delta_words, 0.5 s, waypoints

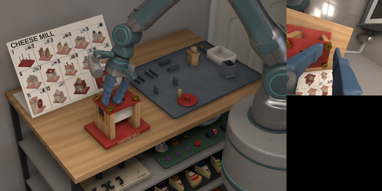R -118 978 1308, -29 94 -17, -79 -34 -50, 33. Base. Camera 1165, 0 59 81, 100 -1 0

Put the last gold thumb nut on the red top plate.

R right 99 up 4 away 169 tipaway 2 cw 13 tipright 6 B500500500
